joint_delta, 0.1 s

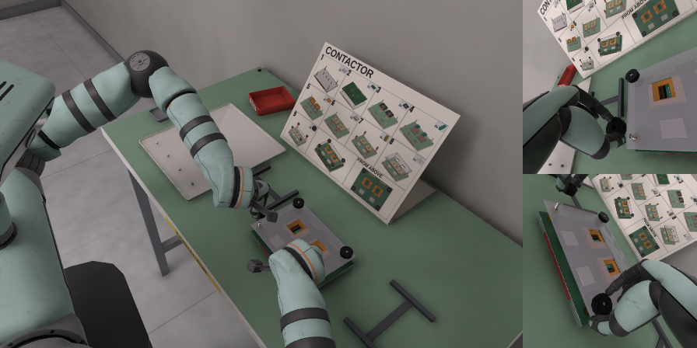R joints 68 67 -55 118 82 -73 60, 512 -156 918, 0 0 -100, 86 51 0, 21, tips 13 16 104, 13 63 105, 5 36 62. L joints 117 30 -98 99 113 -110 168, 504 16 949, 0 0 -100, -78 -63 0, 8, tips 12 -28 103, 13 -59 105, 6 -37 53. Torso joints 205. Base. Camera 211 -488 1647, 36 61 -70, 86 -51 0

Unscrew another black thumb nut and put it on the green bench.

R500500500500500500500501t500500500i500500500m500500500 L482541523550444518432492t507460474i510548468m500500500 B500500500
